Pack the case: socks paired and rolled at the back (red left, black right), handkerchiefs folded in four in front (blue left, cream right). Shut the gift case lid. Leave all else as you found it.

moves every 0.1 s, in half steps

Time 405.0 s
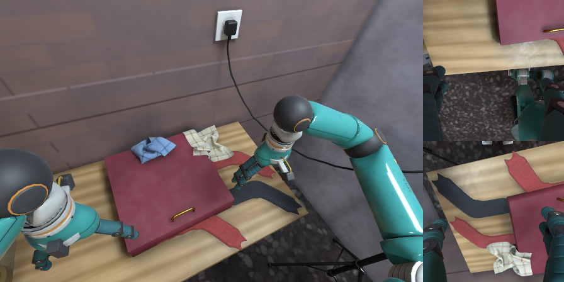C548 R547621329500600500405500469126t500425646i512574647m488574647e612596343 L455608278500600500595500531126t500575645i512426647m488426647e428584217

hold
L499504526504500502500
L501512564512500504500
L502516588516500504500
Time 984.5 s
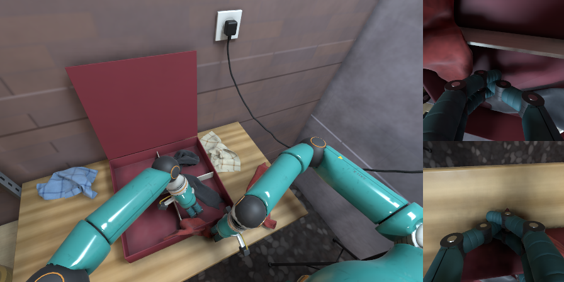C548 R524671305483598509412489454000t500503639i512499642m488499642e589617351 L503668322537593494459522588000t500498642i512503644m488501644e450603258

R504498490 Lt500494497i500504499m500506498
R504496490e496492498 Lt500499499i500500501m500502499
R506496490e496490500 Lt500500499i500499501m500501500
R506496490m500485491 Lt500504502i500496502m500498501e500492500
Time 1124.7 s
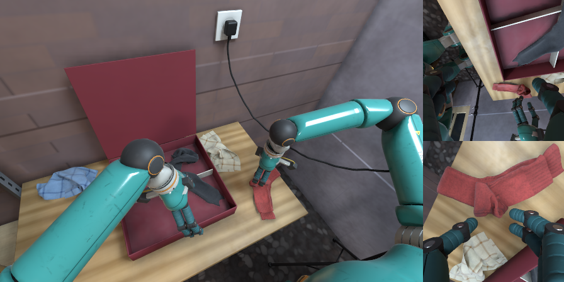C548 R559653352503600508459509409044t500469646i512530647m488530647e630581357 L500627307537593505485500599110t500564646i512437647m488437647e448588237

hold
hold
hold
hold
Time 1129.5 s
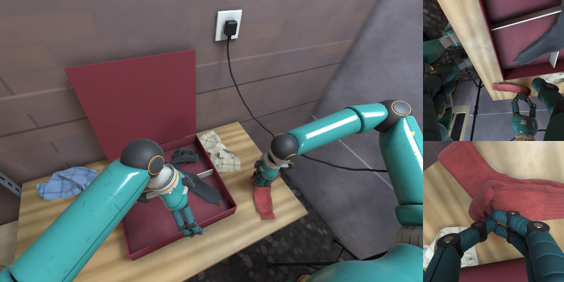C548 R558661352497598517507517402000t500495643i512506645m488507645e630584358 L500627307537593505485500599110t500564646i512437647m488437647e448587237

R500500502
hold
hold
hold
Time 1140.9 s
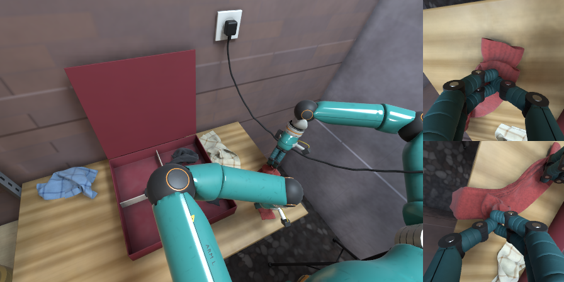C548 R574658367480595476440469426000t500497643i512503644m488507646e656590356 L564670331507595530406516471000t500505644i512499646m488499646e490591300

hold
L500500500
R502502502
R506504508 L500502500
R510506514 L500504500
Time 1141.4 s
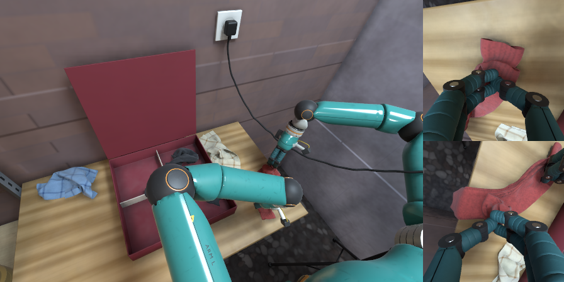C548 R575658367480595476440469426000t500497643i512503644m488507646e656590356 L564670331507595530406516471000t500505644i512499646m488499646e490591300

R514508518 L500504500
R514508518 L500504500
R514506516
R514506518
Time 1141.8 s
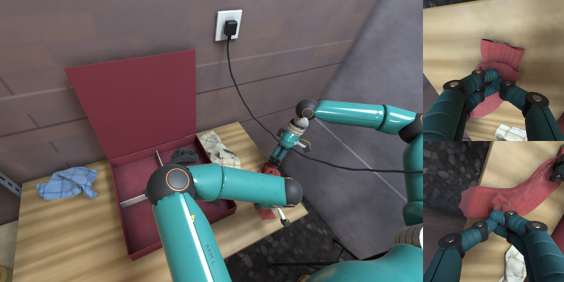C548 R578660371480595476440469426000t500497643i512503644m488507646e657591356 L564670331507595530406516471000t500505644i512499645m488499646e490591300

R514506520
R512508518
R508506510
hold
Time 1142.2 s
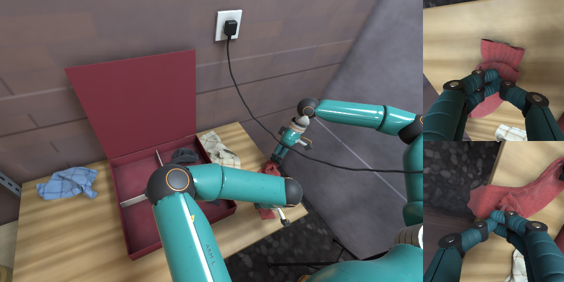C548 R580661375480595476440469426000t500497643i512503644m488507646e658592356 L564670331507595530406516471000t500505644i512499645m488499646e490591300

hold
hold
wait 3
R506502510
R514504520
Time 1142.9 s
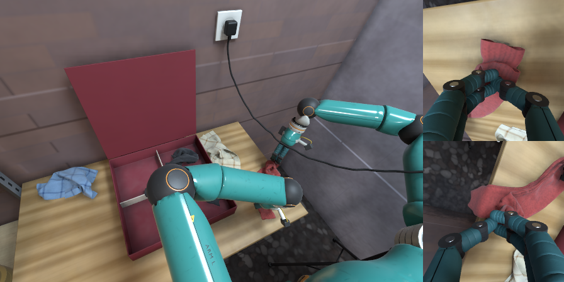C548 R581661375480595476440469426000t500497643i512503644m488507646e658592356 L564670331507595530406516471000t500505644i512499645m488499646e490591300

R515506524
R514506520
R508504512
hold
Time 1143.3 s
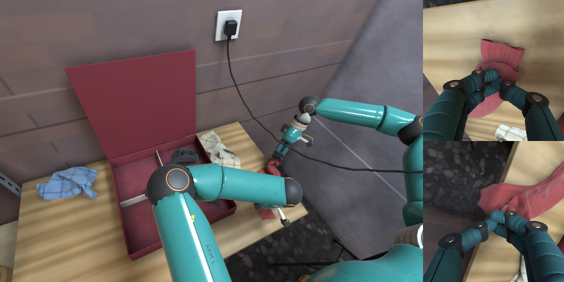C548 R583662379480595476440469426000t500497643i512503644m488507646e659594356 L564670331507595530406516471000t500505644i512499645m488499646e490591300

hold
R500500500
R502500502
R506500508e498496500
R510502516e498496500
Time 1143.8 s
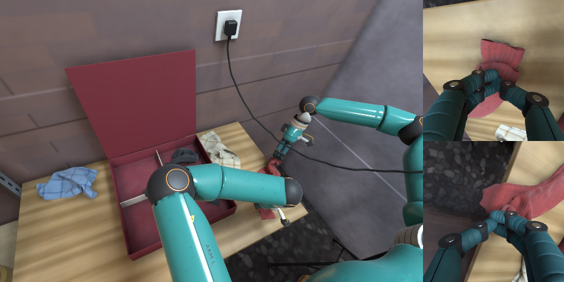C548 R584662381480595476440469426000t500497643i512503644m488507646e659593356 L564670331507595530406516471000t500505644i512499645m488499646e490591300

R512502520
R514502518
R508502510
hold
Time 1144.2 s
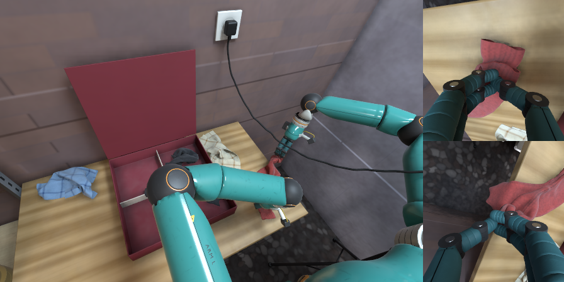C548 R586662384479595476440469426000t500497643i512503644m488507646e659593356 L564670331507595530406516471000t500505644i512499645m488499646e490591300

R500500502
hold
R502500500
R508502504
R516504508
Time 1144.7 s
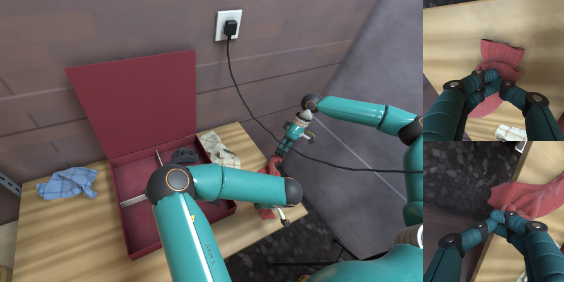C548 R588663384480595476441469426000t500497643i512503644m488507646e659594356 L564670331507595530406516471000t500505644i512499645m488499646e490591300

R520504508
R518504506
R510502504
hold
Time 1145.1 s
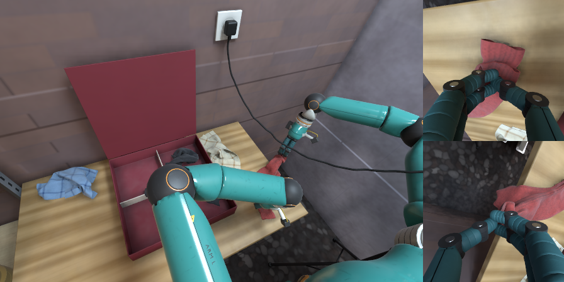C548 R591663386480595476440469426000t500497643i512503644m488507646e661594355 L564670331507595530406516471000t500505644i512499645m488499646e490591300

hold
hold
R512502506
R520504512
R516504510
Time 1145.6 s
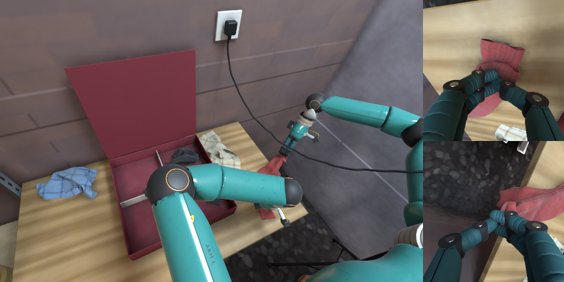C548 R593664387480595476440469426000t500497643i512503644m488507646e662594355 L564670331507595530406516471000t500505644i512499645m488499646e490591300

hold
hold
hold
R508500508
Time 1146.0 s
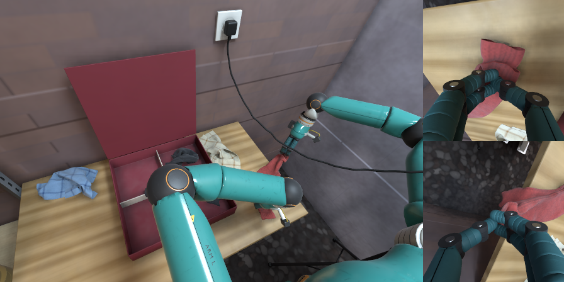C548 R594664387480595476440469426000t500497643i512503644m488507646e662595355 L564670331507595530406516471000t500505644i512499645m488499646e490591300

R514500514
R510500510
hold
hold
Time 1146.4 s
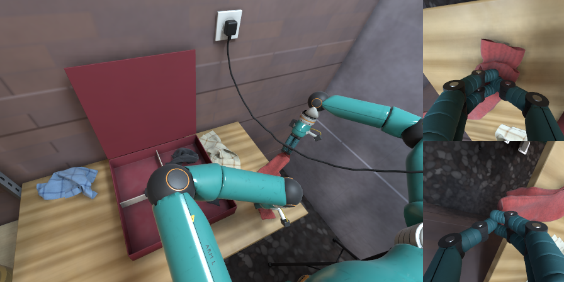C548 R595664389480595476440469426000t500497643i512503644m488507646e663595355 L564670331507595530406516471000t500505644i512499645m488499646e490591300

hold
hold
R502502492500504498500
R502502482500510498500
R503504476502512498500
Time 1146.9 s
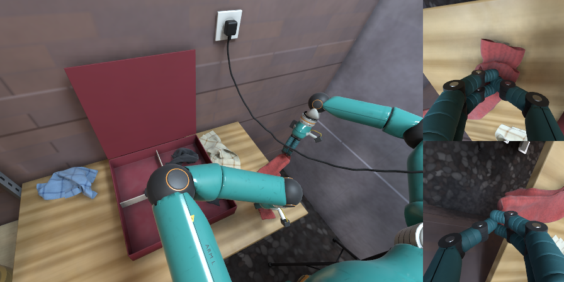C548 R596664387480595477438469428000t500497643i512503644m488507646e664595354 L564670331508595530406517471000t500505644i512499645m488499646e490591300

R503504476502510498500
R503506476502510498500
R500506478502510498500e514490490 L498504498
R496504480502508498500e508490492 L496504492
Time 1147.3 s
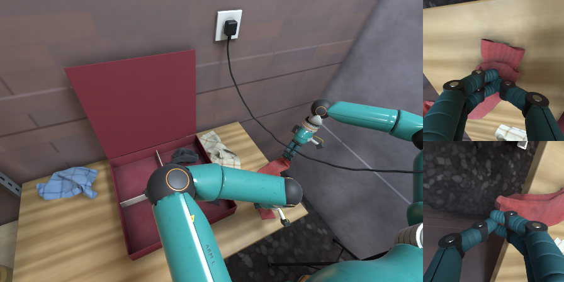C548 R596665383479596480432472432000t500497643i512503644m488507646e668593352 L564670331508595530406517471000t500505644i512499645m488499646e490591300

R490504482502508498500e502494496 L494504484e496496498
R490506482500506498500 L494504480
R490506482502506498500 L496504478
R490508482502506498500 L496504480
